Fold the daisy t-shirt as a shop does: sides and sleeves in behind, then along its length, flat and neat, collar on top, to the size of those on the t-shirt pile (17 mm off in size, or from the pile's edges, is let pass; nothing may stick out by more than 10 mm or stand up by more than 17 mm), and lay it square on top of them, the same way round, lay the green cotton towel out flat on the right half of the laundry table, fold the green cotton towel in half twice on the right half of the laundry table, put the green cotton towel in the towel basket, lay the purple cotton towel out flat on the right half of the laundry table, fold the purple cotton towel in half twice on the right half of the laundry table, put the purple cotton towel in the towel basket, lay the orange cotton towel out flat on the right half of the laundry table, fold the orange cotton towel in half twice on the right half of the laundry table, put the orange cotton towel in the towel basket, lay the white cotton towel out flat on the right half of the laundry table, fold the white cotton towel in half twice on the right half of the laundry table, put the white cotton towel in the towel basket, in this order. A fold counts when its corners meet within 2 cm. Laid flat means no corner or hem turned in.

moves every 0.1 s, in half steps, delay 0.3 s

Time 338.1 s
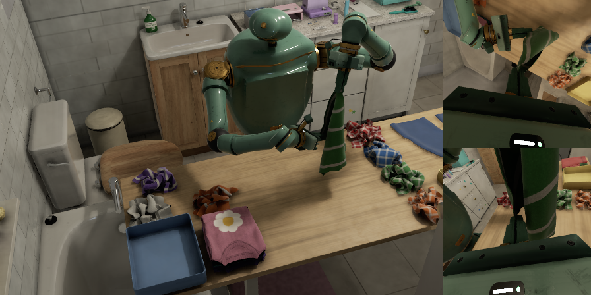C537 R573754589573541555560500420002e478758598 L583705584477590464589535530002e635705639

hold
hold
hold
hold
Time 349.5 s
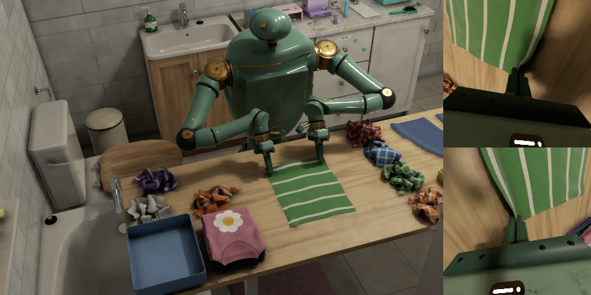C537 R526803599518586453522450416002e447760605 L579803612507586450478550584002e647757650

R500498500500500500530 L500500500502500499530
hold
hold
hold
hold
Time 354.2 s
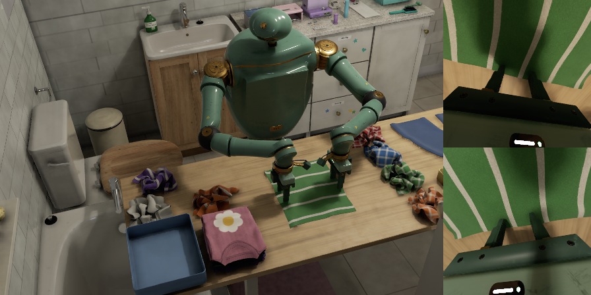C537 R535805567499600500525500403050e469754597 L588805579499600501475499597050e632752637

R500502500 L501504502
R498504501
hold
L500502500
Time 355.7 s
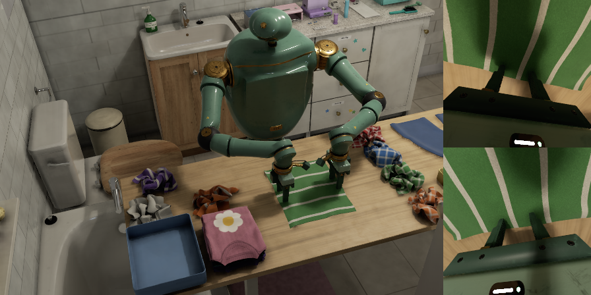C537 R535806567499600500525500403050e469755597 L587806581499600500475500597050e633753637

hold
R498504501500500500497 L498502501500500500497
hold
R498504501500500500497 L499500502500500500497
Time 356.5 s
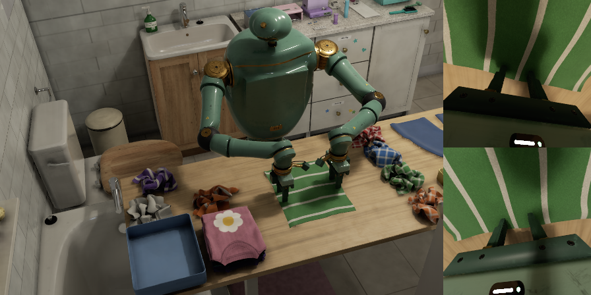C537 R534807567500600500525500403044e469755598 L587807581500600500475500597044e633754637

hold
R500504500500500500497 L500502500500500500497
hold
R500504500500500500497 L500500500500500500497
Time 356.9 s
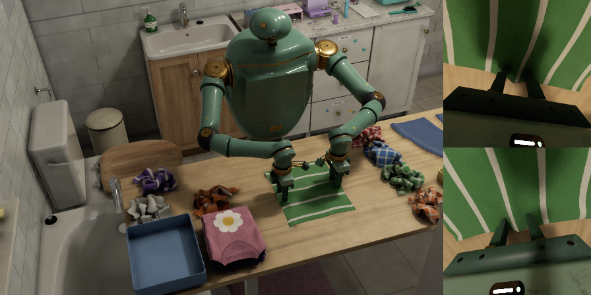C537 R534807567500600500525500403038e469755598 L587807581500600500475500597038e633754637

hold
R499504502500500500497 L500502500500500500497
hold
R500504500500500500497 L500500500500500500497
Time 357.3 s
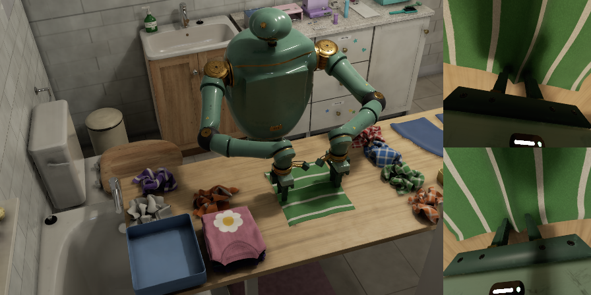C537 R534807567500600500525500403033e469755598 L587807581500600500475500597032e633754637

R500504500
R500504500500500500497 L500502500500500500497
hold
R499504502500500500497 L500500500500500500497
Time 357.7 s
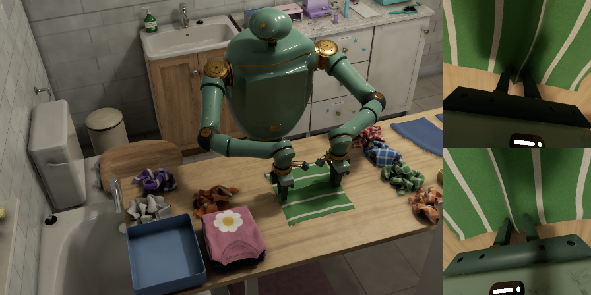C537 R534807567500600500525500403027e469755598 L587807581500600500475500597026e633754637

hold
R501504502500500500497 L500502500500500500497
hold
R500504500500500500497 L501500502500500500497
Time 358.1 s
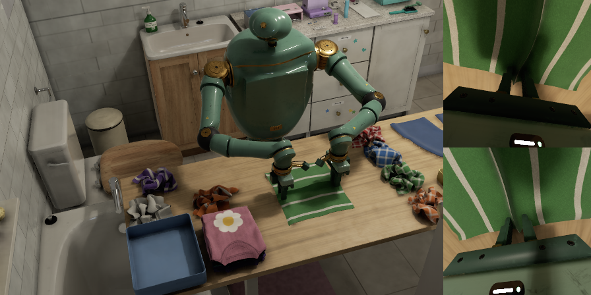C537 R534807567500600500526500403021e468755598 L587807581500600500475500597021e633754637

hold
R498504501500500500497 L500502500500500500497
hold
R500504500500500500497 L498500501500500500497
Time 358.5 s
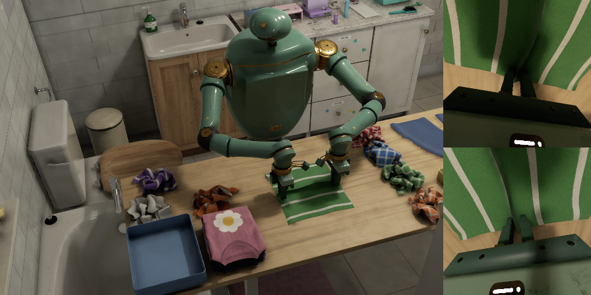C537 R534807567500600500526500403015e468755598 L587807581500600500475500597015e633753637

hold
R501504502501500502497 L500502500500500500497
hold
R500504500500500500497
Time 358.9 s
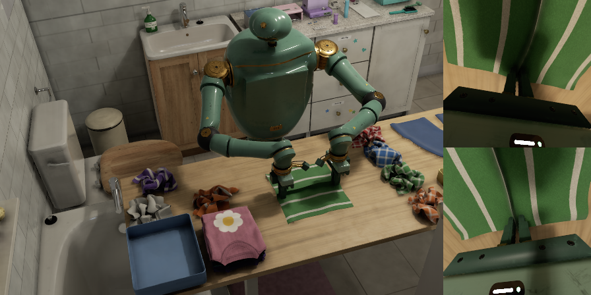C537 R534807567500600500526500403009e468755598 L587807581500600500475500597007e633753637

hold
hold
R499504502500500500507
hold
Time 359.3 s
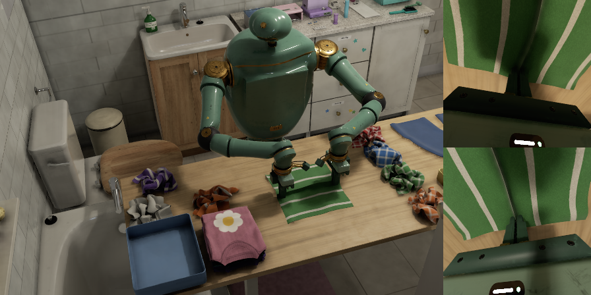C537 R534807567500600500526500403002e469755597 L587807581500600500475500597003e633753637

hold
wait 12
R500492500 L500490500
R498478501 L499478498
R500460500 L499464498
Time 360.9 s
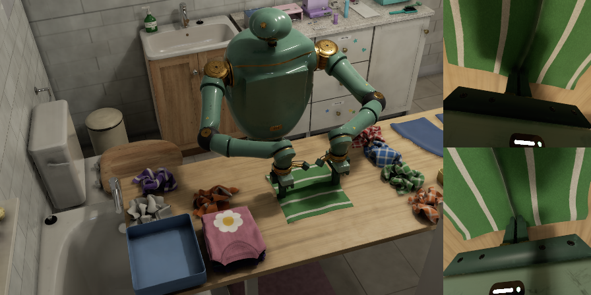C537 R534807567500600500526500403003e469755598 L587807581500600500475500597003e633753637

R502450499 L501454502
R502448499 L501448502
R502448499 L500448500
R502444499496500499500 L499446498496500499500
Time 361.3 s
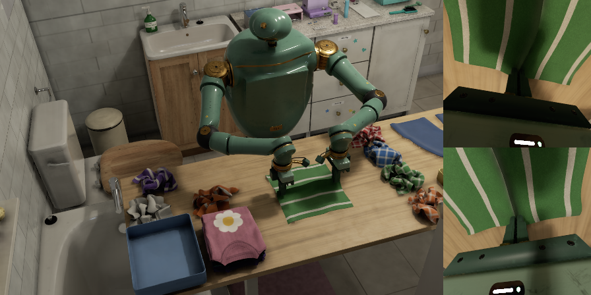C537 R534801567500600500526500403003e468753597 L587802581500600500475500597003e633751637

R501442498491500498500e496472495 L501444498491500498500
R501438496489500497500e495472495 L499440498489500497500
R502438491489502497500e495470495 L498438494489500497500
R501440487486500496500 L499438488486500496500
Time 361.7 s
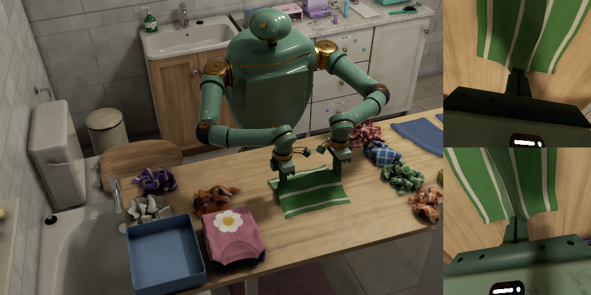C537 R535790567500600497526497403003e468745595 L587790581500600498475502597003e635744636

R502444485482500495500 L501442483482500495500
R503452482476500494500 L505450480476500494500
R505462480471500494500 L507462479471500494500e507498504
R507470473469500492500 L509468475471500492500e508508506
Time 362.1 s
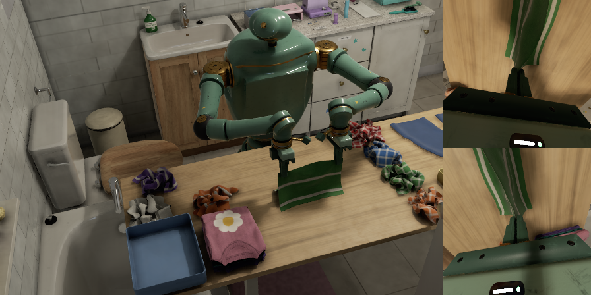C537 R535777564503599488525487404003e467739594 L587777578503599488475513596003e636736635

R506474471471500492500 L509472473471500492500
R506480476475500492500 L508480475475500492500
R504488484482500495500 L507488481482500495500
R502496491 L506496490
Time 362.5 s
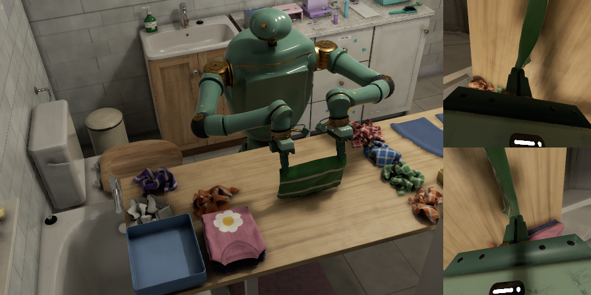C537 R536769559508594467524467409003e465737594 L589769573508594468476533591003e638735636

R501498498498500499500
hold
hold
R499500502
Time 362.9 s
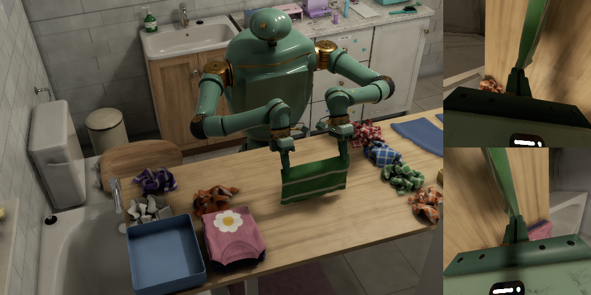C537 R537767556511590458523456413003e463739594 L590767570511590458477543587003e639736637

hold
hold
hold
hold
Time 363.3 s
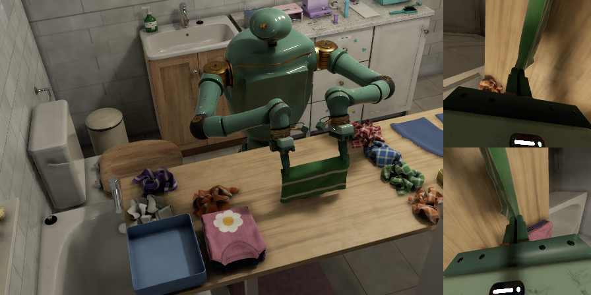C537 R537767556511590458523456413003e463739594 L590767570511590458477543587003e639736637

hold
hold
hold
hold
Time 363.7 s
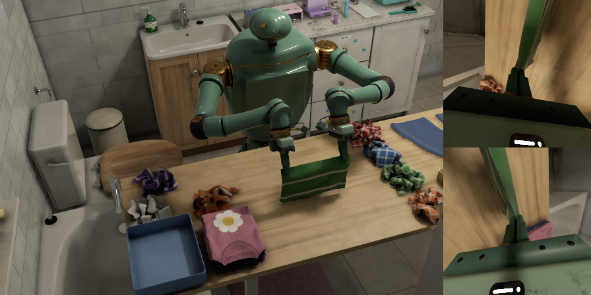C537 R537767556511590458523456413003e463739594 L590767570511590458477543587003e639736637

hold
R499508502496500499500 L499508504496500499500
R500518506493500498500 L498518509493500498500
R497528513491500498500 L498526515491500498500
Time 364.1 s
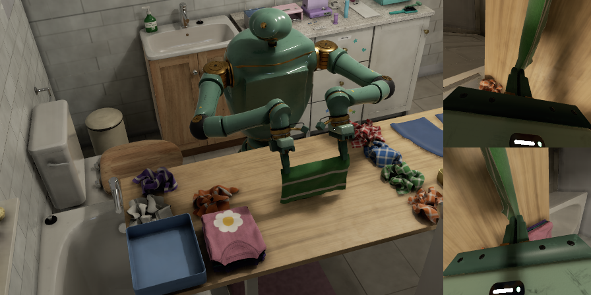C537 R537767556511590458523456413003e463739594 L590767570511590458477543587003e639736637

R497532519491500498500 L495530520491500498500
R495534526491500498500 L491532527491500496500
R492532531493500498500 L488532532491500498500
R491530534495500497500 L487530535493500498500
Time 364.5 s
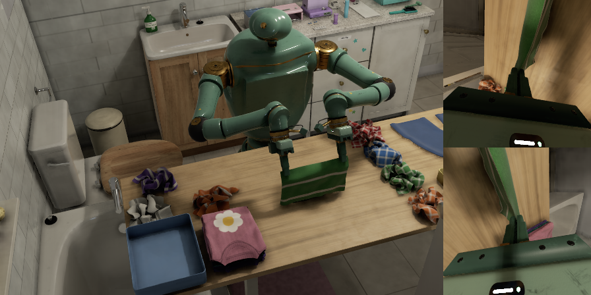C537 R537772558512588453522452415003e462742595 L590772572511588454478548585003e640739638

R490528538496500499500 L487530537496500499500
R490528538496500499500 L490530538496500499500
R491530542496500499500 L492530540496500499500
R490532544496500499500 L492532540
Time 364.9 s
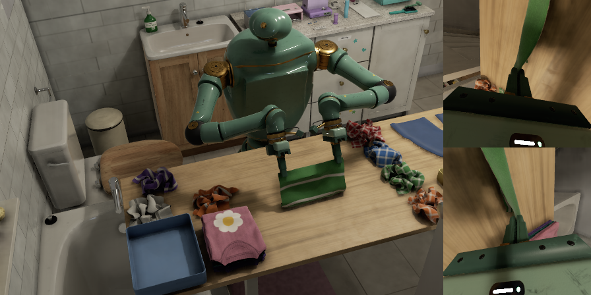C537 R535778564513585449521447418003e458747597 L587779579513585449479553582003e642744641

R487534543 L491534542498500499500
R487536541498500499500 L491534542498500499500
R489534541496500499500 L490534540498500499500
R487534543 L488534539496500499500
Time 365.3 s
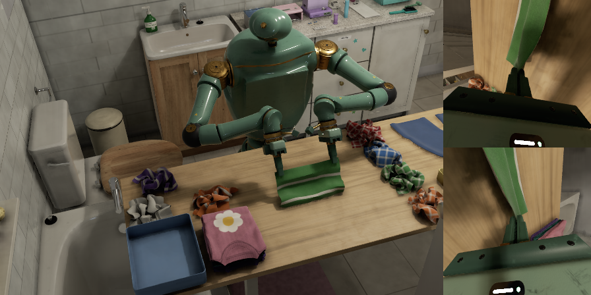C537 R533786574514583446521444420003e454752600 L585786588513583446479556580003e645749645

R487534541496500499500 L486532537496500499500
R488532539496500499500 L487530537496500499500
R489530536496500499500 L489530536497500497500
R493526533496500499500 L491530534495498497500
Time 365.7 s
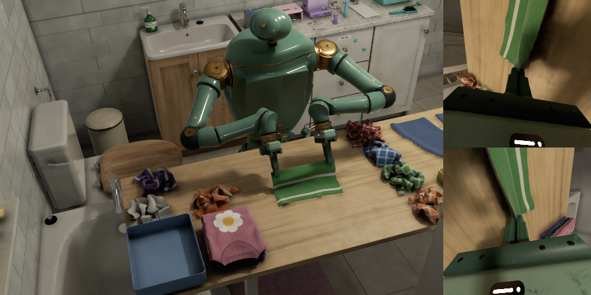C537 R530793582514582444521442421003e452756602 L583793595514582444479558579003e645753646

R495526533496500499500 L490528532
R494522531 L493524533498500501500
R494518529 L496520530
R494512524 L496514524
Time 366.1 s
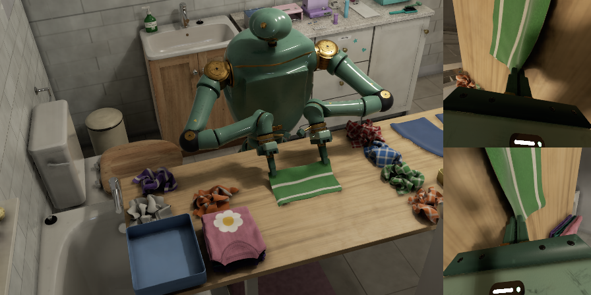C537 R528799590515579441520439423003e450762605 L581800603515580441480561577003e644758648

R497506518 L498506515499500498500
hold
hold
L499498502
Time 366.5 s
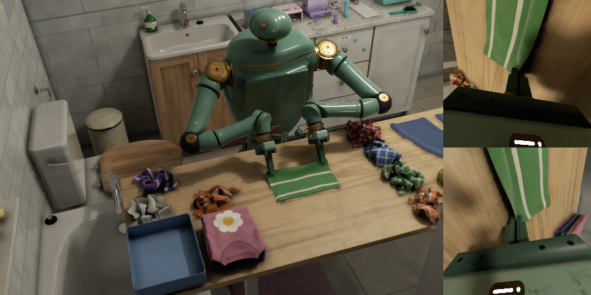C537 R527803595515579441520439423003e450765607 L580803608515579441480561577003e644762650

hold
hold
L500500500
R499500502498500501527 L500500500500500500527
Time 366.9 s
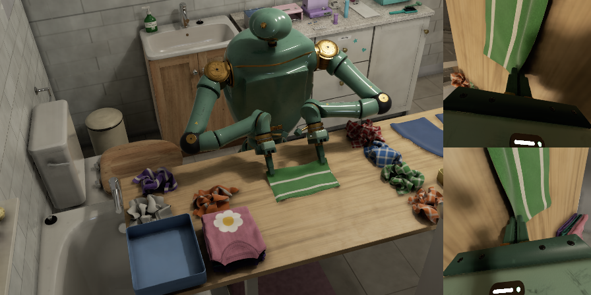C537 R527803596515579441520439423003e450766607 L580803609515579441480561576003e643762650

hold
hold
hold
hold
hold
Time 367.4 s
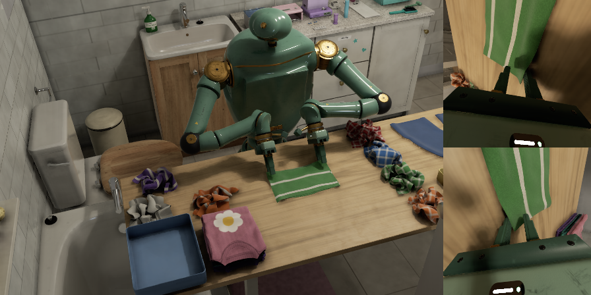C537 R527803596515579440520438424030e450766607 L580803609515579441480561577030e643762650

hold
R499498504502500499500 L499498504
R498498507 L498498509501500502500
R497496511502500501500 L496496514502500501500
R496496516504500501500 L496494516504500501500
R494494516504500501500 L497492518504500501500
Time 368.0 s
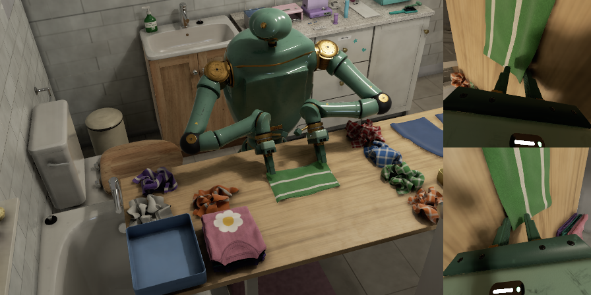C537 R527803596515579441520439423030e450766607 L580803609515579441480561577030e643762650

R492494517505500503500 L495492518506500500500
R495490518507500502500 L493490521509500502500
R495488520509500502500 L493488521509500504500
R494484516511502503500 L494484516509500504500
